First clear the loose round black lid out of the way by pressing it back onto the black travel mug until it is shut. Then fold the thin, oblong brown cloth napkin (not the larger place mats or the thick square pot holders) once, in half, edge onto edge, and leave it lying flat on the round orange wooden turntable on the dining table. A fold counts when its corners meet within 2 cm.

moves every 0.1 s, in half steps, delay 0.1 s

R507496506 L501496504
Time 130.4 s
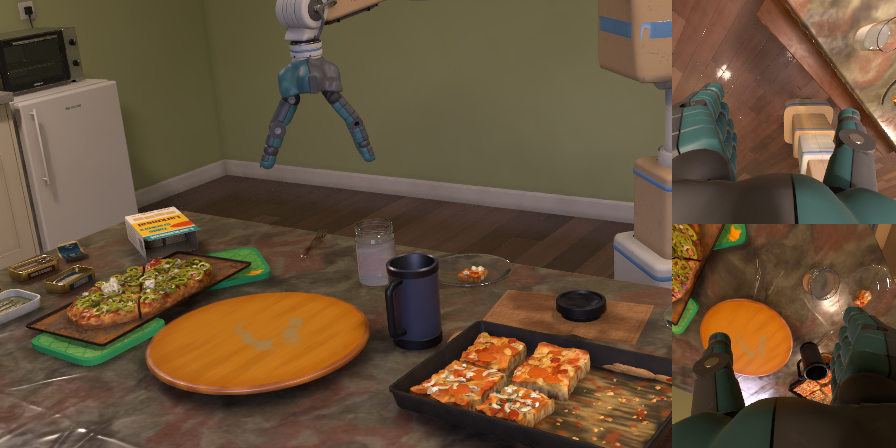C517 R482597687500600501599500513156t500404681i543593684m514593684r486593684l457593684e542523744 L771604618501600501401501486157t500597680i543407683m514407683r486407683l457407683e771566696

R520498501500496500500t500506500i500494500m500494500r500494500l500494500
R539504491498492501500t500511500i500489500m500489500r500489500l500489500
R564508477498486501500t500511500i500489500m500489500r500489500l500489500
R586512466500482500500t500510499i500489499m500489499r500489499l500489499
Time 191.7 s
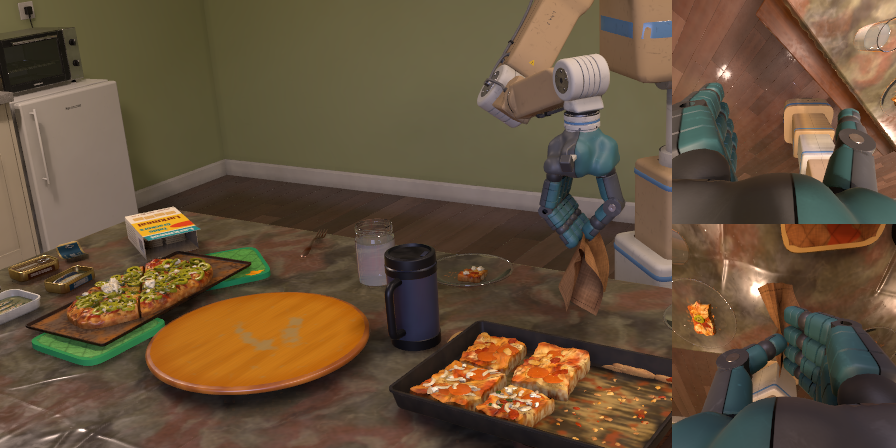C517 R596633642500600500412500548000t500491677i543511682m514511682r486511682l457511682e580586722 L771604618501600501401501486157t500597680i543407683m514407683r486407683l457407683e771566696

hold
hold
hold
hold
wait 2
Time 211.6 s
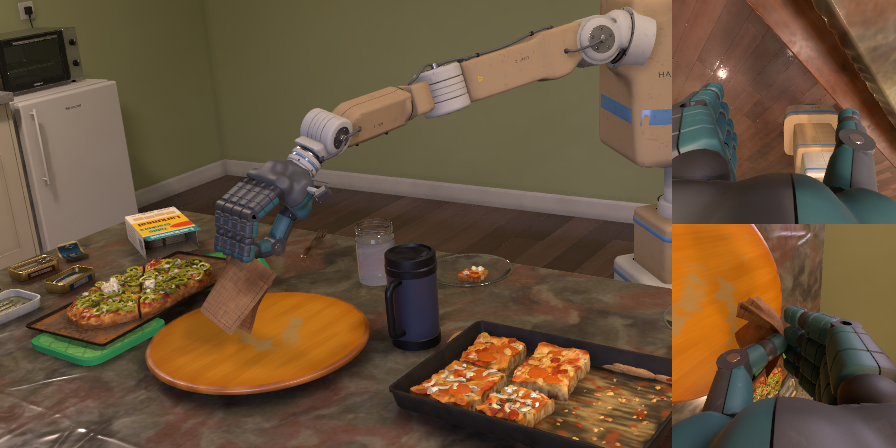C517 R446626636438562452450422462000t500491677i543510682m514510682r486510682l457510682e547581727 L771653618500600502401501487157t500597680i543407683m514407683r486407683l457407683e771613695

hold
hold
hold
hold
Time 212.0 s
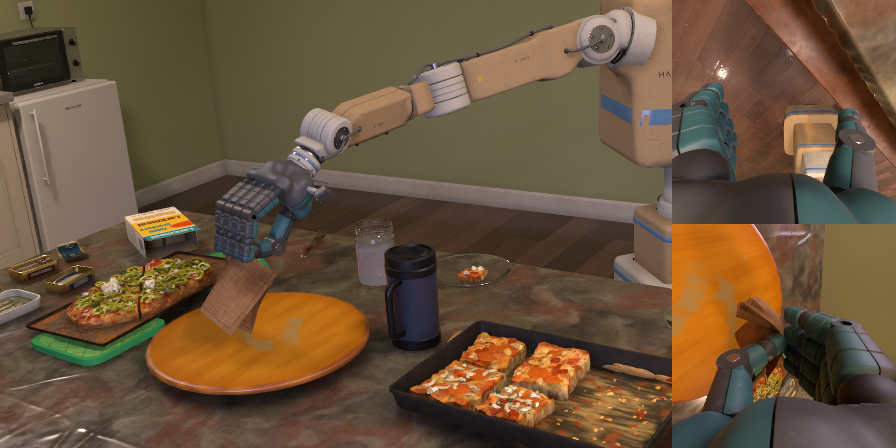C517 R446626636438562452450422462000t500491677i543510682m514510682r486510682l457510682e547581727 L771653618500600502401501487157t500597680i543407683m514407683r486407683l457407683e771613695

hold
hold
hold
hold
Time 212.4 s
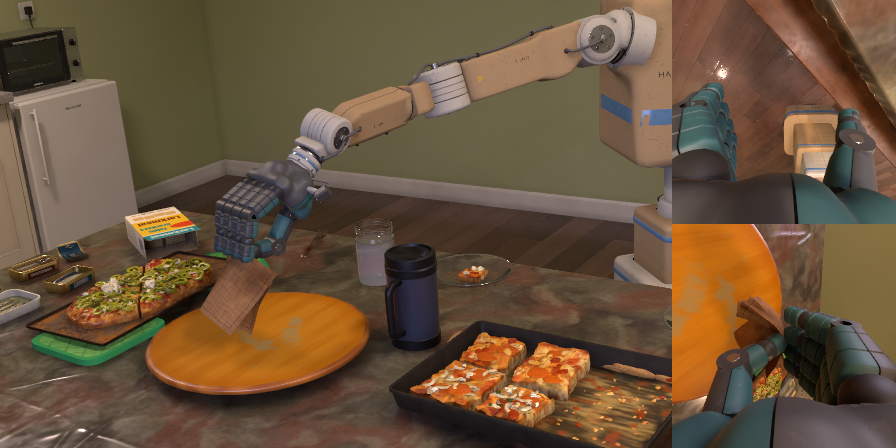C517 R446626636438562452450422462000t500491677i543510682m514510682r486510682l457510682e547581727 L771653618500600502401501487157t500597680i543407683m514407683r486407683l457407683e771613695

hold
hold
hold
hold
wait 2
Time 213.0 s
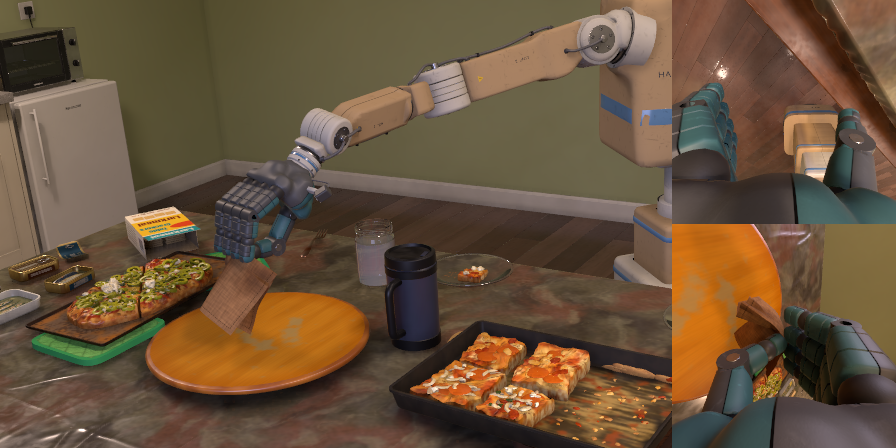C517 R446626636438562452450422462000t500491677i543510682m514510682r486510682l457510682e547581727 L771653618500600502401501487157t500597680i543407683m514407683r486407683l457407683e771613695

hold
hold
hold
hold
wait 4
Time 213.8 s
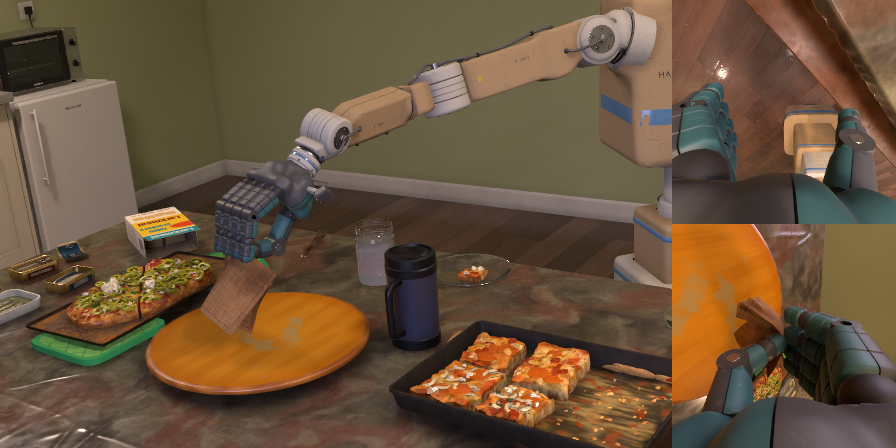C517 R446626636438562452450422462000t500491677i543510682m514510682r486510682l457510682e547581727 L771653618500600502401501487157t500597680i543407683m514407683r486407683l457407683e771613695

hold
hold
hold
hold
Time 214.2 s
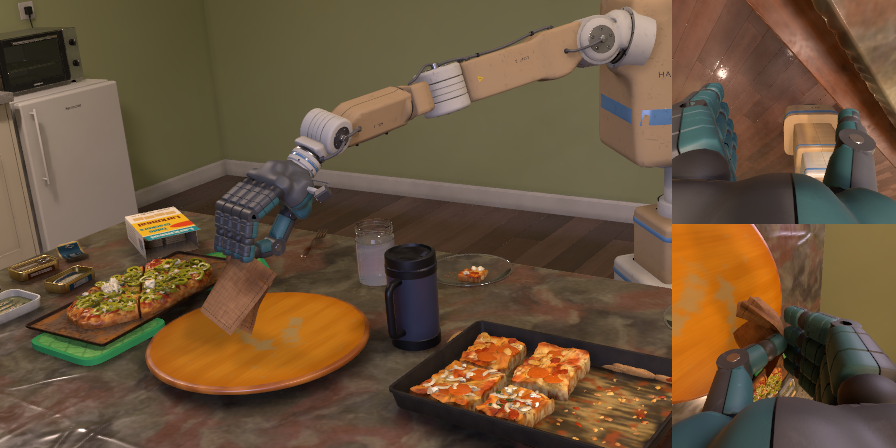C517 R446626636438562452450422462000t500491677i543510682m514510682r486510682l457510682e547581727 L771653618500600502401501487157t500597680i543407683m514407683r486407683l457407683e771613695

hold
hold
hold
hold
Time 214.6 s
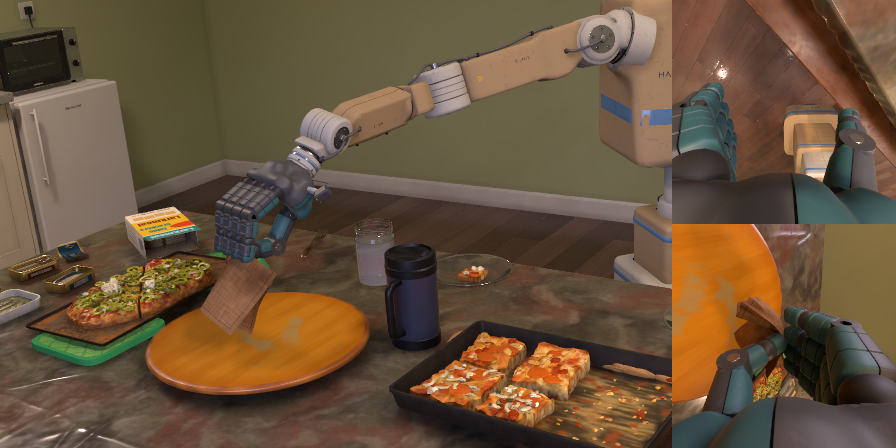C517 R446626636438562452450422462000t500491677i543510682m514510682r486510682l457510682e547581727 L771653618500600502401501487157t500597680i543407683m514407683r486407683l457407683e771613695

hold
hold
hold
hold
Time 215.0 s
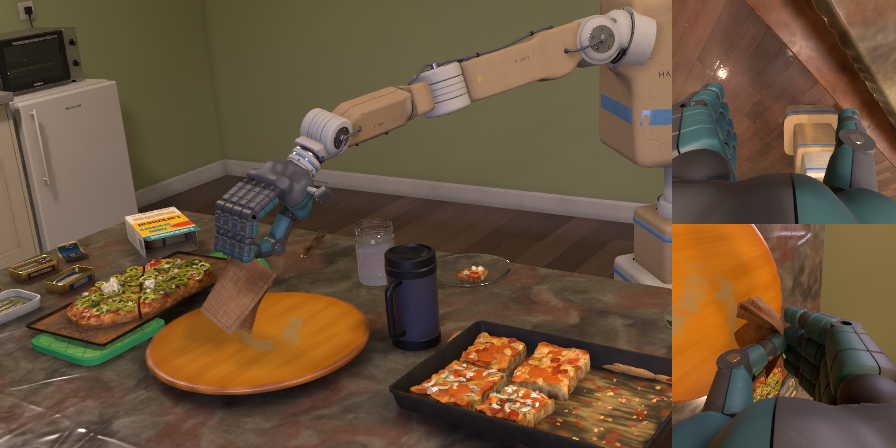C517 R446626636438562452450422462000t500491677i543510682m514510682r486510682l457510682e547581727 L771653618500600502401501487157t500597680i543407683m514407683r486407683l457407683e771613695

hold
hold
R507492506
R510488509501500497500
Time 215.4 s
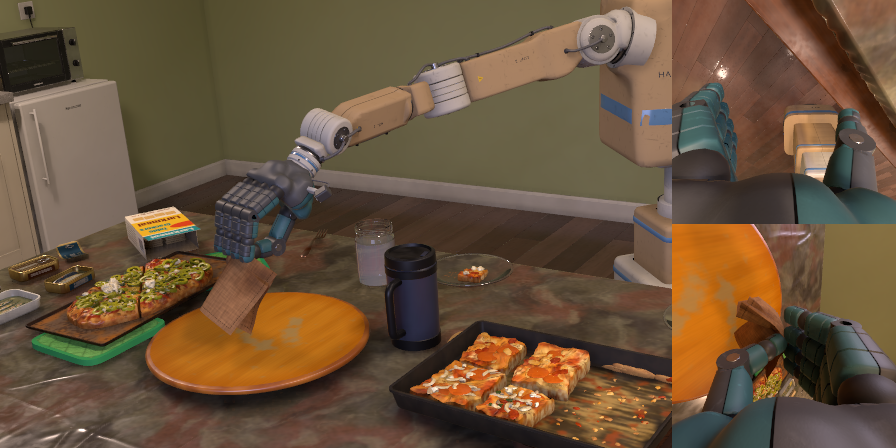C517 R446626636438562452450422462000t500491677i543510682m514510682r486510682l457510682e547581727 L771653618500600502401501487157t500597680i543407683m514407683r486407683l457407683e771613695

R514482514506500493500
R523480521510500487500
R534482527512502482500
R544484536516506474500
